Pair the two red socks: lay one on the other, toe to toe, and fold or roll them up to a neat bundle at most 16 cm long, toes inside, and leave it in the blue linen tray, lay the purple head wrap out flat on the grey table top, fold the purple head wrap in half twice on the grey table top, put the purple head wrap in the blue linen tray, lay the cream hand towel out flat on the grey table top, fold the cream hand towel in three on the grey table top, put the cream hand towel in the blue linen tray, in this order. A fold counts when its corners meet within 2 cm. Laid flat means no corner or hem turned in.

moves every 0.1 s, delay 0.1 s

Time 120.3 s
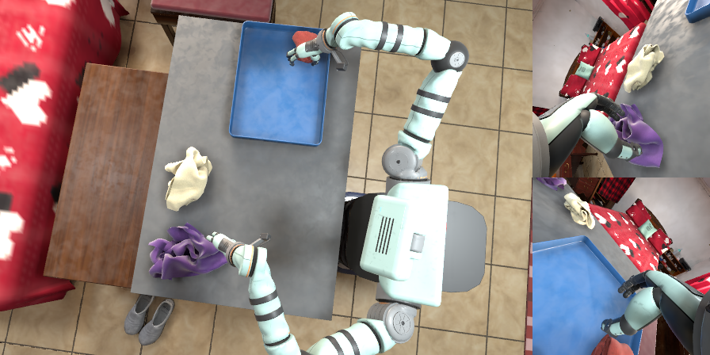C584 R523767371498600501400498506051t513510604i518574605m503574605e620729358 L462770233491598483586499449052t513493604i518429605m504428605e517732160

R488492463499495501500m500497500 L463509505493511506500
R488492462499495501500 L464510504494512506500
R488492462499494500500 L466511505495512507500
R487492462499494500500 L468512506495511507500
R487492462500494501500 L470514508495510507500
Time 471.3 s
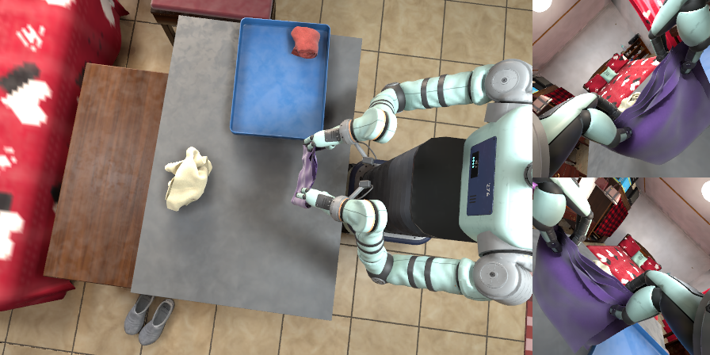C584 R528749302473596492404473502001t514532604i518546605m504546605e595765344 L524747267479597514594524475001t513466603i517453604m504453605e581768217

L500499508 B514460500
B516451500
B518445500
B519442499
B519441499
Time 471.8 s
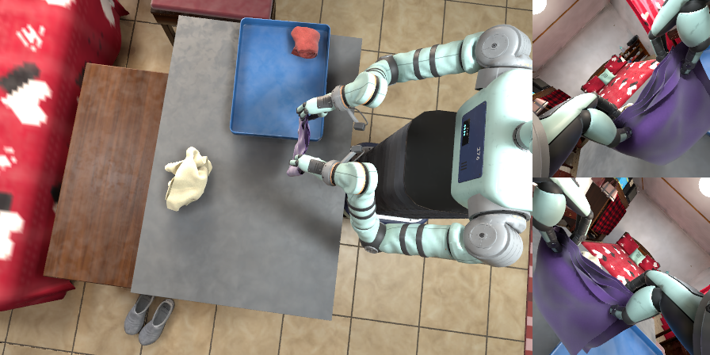C584 R523749327474596491404474502001t514532604i518546605m504546605e590765369 L519747293479597514594524475001t513466603i517453604m504453605e577767241

B519443500
B517447500
B515454500
B512464500
B509474500
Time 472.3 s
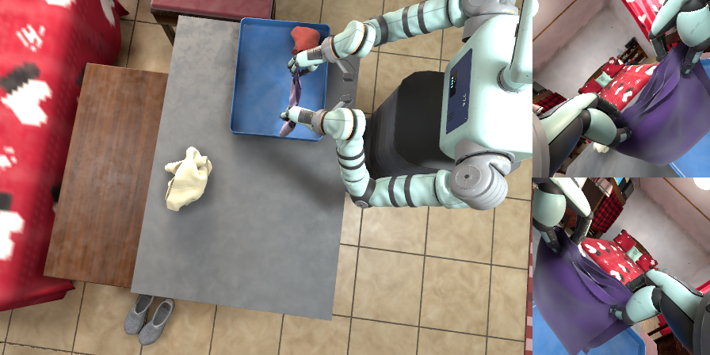C584 R517749359473596491404474503001t514532604i518546605m504546605e584765400 L513747325479597513594524475001t513466603i517453604m504453605e571768272

B505486500
hold
hold
hold
hold
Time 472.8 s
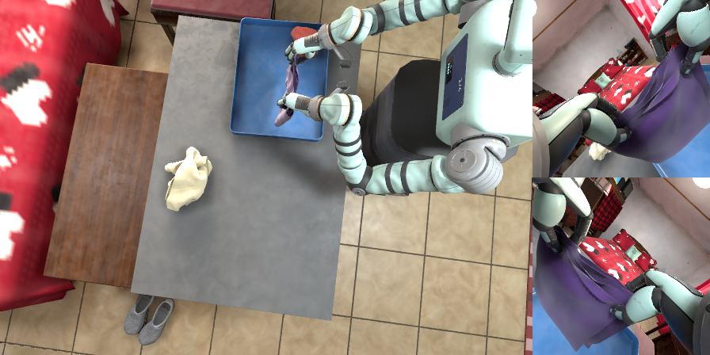C584 R515749365473596492404473502001t514532604i518546605m504546605e583765407 L512747331479597514594524475001t513466603i517453604m504453605e569768279

hold
hold
hold
hold
hold
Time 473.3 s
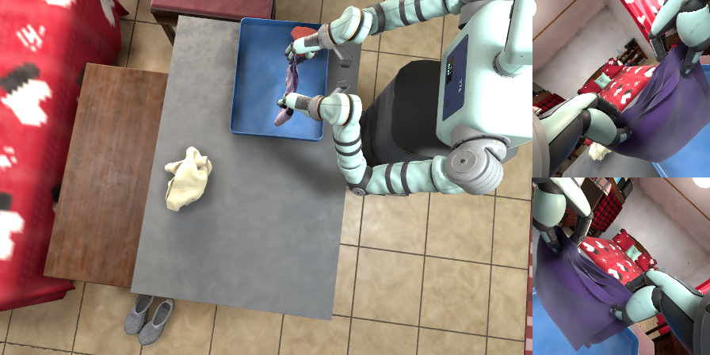C584 R515749366473596491404474502001t514532604i518546605m504546605e583765407 L511747332479597514594524475001t513466603i517453604m504453605e569768280

hold
hold
hold
hold
hold
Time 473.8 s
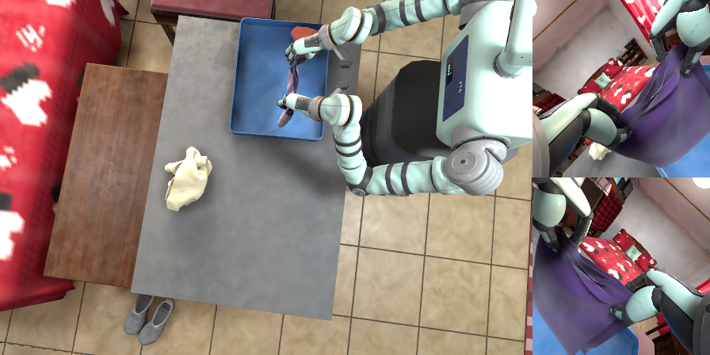C584 R515749365473596492404474502001t514532604i518546605m504546605e583765407 L511747331479597514594524475001t513466603i517453604m504453605e569768280

hold
hold
hold
hold
hold
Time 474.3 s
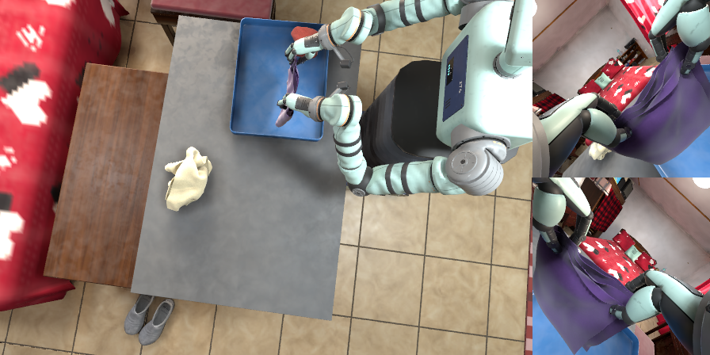C584 R515749365473596492404474502001t514532604i518546605m504546605e583765407 L511747331479597514594524475001t513466603i517453604m504453605e569768280

hold
hold
hold
hold
hold
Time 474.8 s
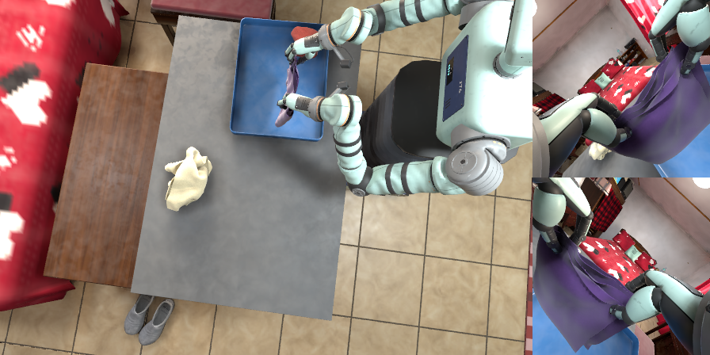C584 R515749365473596492404474502001t514532604i518546605m504546605e583765407 L511747331479597514594524475001t513466603i517453604m504453605e569768280

hold
hold
hold
hold
hold
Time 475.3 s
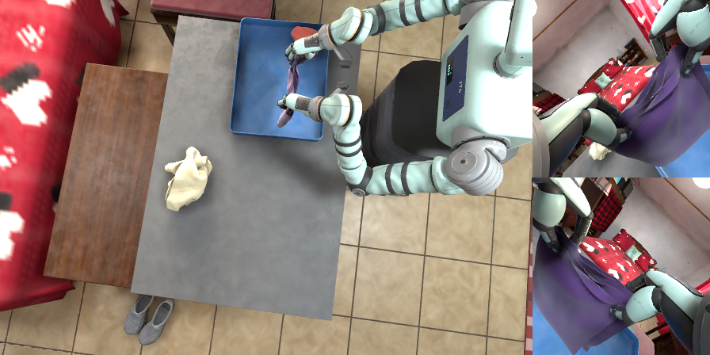C584 R515749365473596492404474502001t514532604i518546605m504546605e583765407 L511747331479597514594524475001t513466603i517453604m504453605e569768280

hold
hold
hold
R496499503500500501500 L496499502500500501500
R491499505 L491499505500500502500
